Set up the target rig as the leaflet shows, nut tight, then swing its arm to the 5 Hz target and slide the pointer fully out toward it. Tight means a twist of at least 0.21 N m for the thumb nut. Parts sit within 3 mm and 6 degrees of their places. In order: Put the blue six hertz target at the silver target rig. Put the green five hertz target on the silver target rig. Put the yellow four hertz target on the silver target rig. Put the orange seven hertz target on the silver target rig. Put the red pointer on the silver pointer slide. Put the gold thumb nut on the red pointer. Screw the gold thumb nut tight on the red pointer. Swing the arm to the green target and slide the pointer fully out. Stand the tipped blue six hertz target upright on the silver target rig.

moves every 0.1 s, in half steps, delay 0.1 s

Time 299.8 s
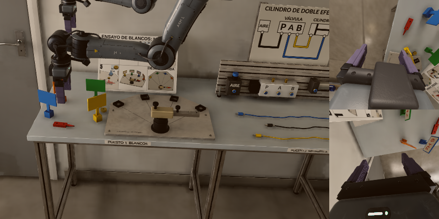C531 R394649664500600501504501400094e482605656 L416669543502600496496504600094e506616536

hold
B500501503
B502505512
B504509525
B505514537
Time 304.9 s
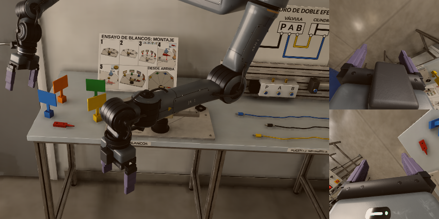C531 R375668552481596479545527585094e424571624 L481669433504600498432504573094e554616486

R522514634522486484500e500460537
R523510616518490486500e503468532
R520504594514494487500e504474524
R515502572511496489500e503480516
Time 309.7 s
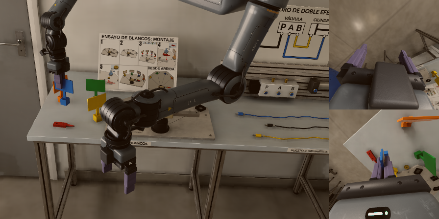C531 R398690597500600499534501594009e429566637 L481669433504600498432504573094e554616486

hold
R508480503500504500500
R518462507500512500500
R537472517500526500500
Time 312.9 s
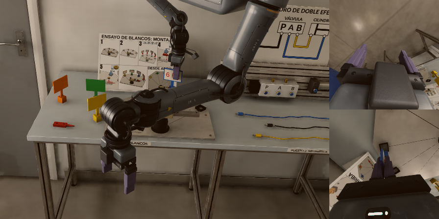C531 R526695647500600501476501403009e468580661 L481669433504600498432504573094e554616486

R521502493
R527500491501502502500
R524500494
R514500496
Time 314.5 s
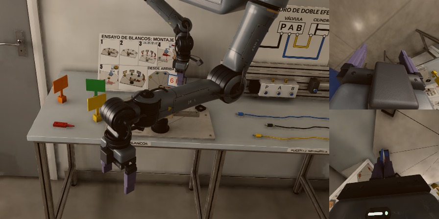C531 R531702645499600501476501403009e474586659 L481669433504600498432504573094e554616486

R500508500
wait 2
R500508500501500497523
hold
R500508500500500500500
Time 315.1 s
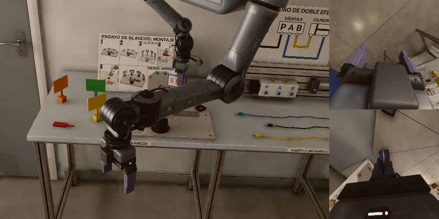C531 R531702645500600501476501403009e474586659 L481669433504600498432504573094e554616486

hold
hold
hold
hold
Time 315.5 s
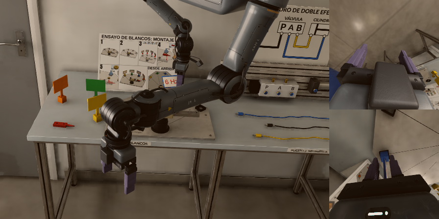C531 R531703645499600501476501403032e474587659 L481669433504600498432504573094e554616486

hold
R501484502
R499460503
R489440500
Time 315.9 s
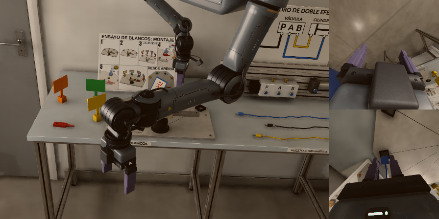C531 R531700645500600501476501403032e474586659 L481669433504600498432504573094e554616486

R472434495
R443450489500496500500
R412476487500494500500
R390496482498494501500
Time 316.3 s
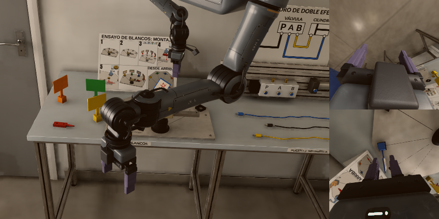C531 R525689644500600502478502403032e466577662 L481669433504600498432504573094e554616486

R384502482500494500500
R384502482500492500500
R379502482499492498500
R380500484499494498500
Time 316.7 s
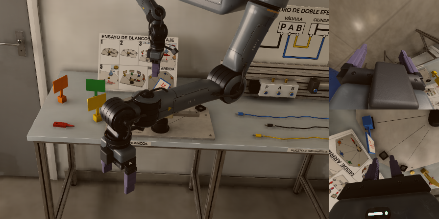C531 R497688640500600501484501401032e451564660 L481669433504600498432504573094e554616486

R381500485500494500500
R381502485500492500500
R376504485500492500500
R374502484500494500500
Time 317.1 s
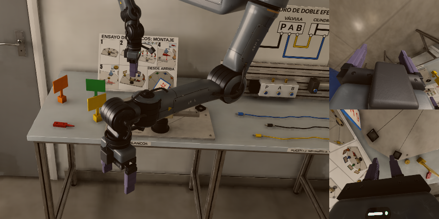C531 R470689637500600501489501401032e442552658 L481669433504600498432504573094e554616486

R375500481500494500500
R379502482500492500500
R381504481500492500500
R400506484500494500500
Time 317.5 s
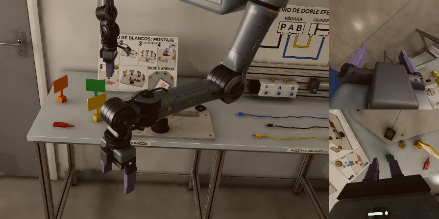C531 R442689633499600501494501400032e438547656 L481669433504600498432504573094e554616486

R424510489500496500500
R456510495
R481504497
R497502499
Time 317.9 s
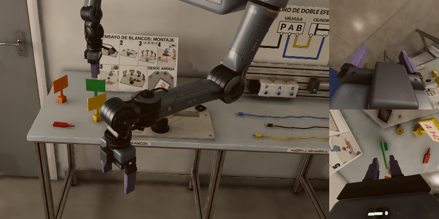C531 R428691631500600501497501400032e437549654 L481669433504600498432504573094e554616486

hold
hold
hold
R500524500500498500500
R499548498
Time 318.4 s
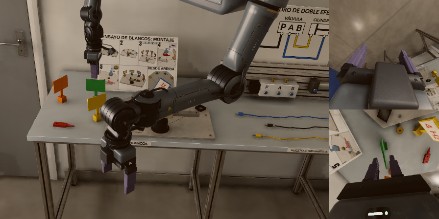C531 R428691631499600501497501400032e437549654 L481669433504600498432504573094e554616486

R503558497
R500556500e501552482
R500546500
R499534498500500500475
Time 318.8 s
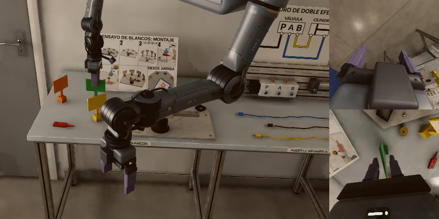C531 R428704631500600501498501400032e438560652 L481669433504600498432504573094e554616486

R501520502
R500510500
R500504500
hold
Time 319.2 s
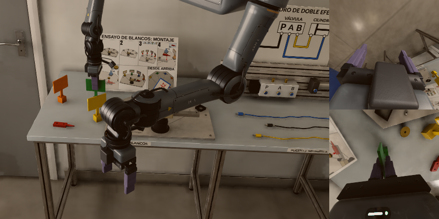C531 R428708631500600501498501400009e439565650 L481669433504600498432504573094e554616486

hold
R500500500500500500495
R500500500500500500495
R500498500
R502484499
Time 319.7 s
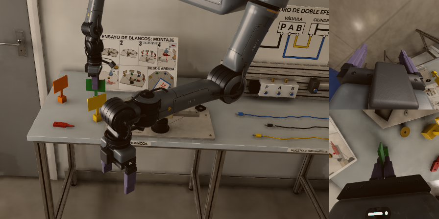C531 R428708631500600501498501400009e439565650 L481669433504600498432504573094e554616486

R500466500
R498448501
R499436498
R502442499
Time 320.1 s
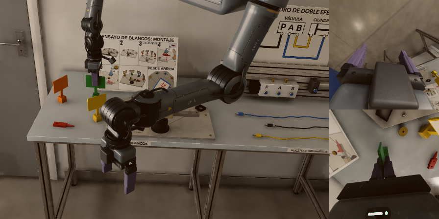C531 R428701631499600501498501400009e438559652 L481669433504600498432504573094e554616486

R502456499
R502478499
R500494500
hold
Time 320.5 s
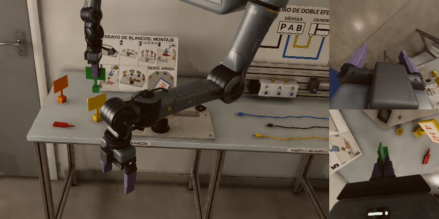C531 R428691631500600501498501400009e437550654 L481669433504600498432504573094e554616486

hold
R510500502500484500500
R521500504500466500500
R534500509500448500500
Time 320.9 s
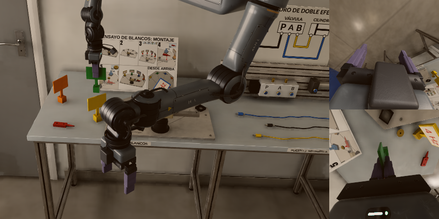C531 R430691631500600501506501400009e437550654 L481669433504600498432504573094e554616486

R542498512500434500500
R546498515500428500500
R547500513500426500500
R549502512500424500500
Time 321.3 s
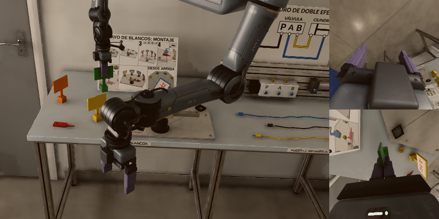C531 R439691633499600501554501416009e438548655 L481669433504600498432504573094e554616486

R550502511500424500500
R549500512500424500500
R549498512500424500500
R549498512500422500500
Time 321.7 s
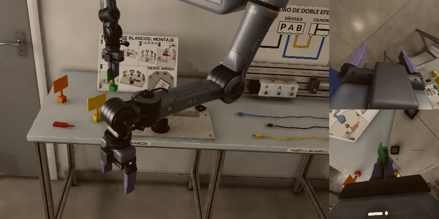C531 R450691634499600500588501453009e439549656 L481669433504600498432504573094e554616486

R549498512500422500500
R546500511500424500500
R548500510500424500500
R548498510500424500500
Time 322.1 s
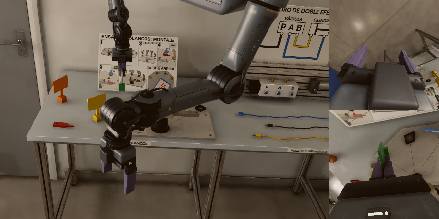C531 R462691637499600500598501517009e440550656 L481669433504600498432504573094e554616486

R549498514500424500500
R549500512500424500500
R549500512500424500500
R543502510498424501500
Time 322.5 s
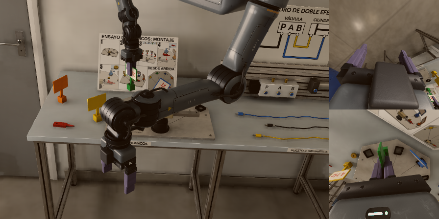C531 R474691640500600499573501569009e442552657 L481669433504600498432504573094e554616486

R540504513500422500500
R540506511500422500500
R541508509500424500500
R539508510500426500500e507526497
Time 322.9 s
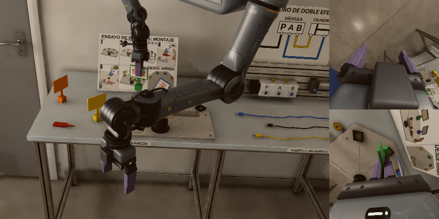C531 R484692643500600499522501598009e444556658 L481669433504600498432504573094e554616486

R536508509500430500500
R527508506500444500500
R520506507500460500500
R510504504500478500500
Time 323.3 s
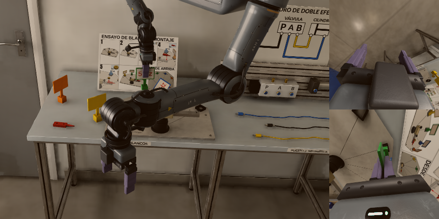C531 R491694645501600499475501597009e446562658 L481669433504600498432504573094e554616486

hold
hold
hold
R498518501
R497538499
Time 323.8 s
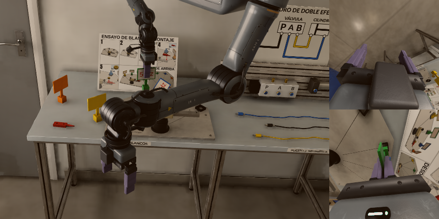C531 R492694646501600499469501595009e446563657 L481669433504600498432504573094e554616486

R498540496
R499532498
R500524500
R500516500
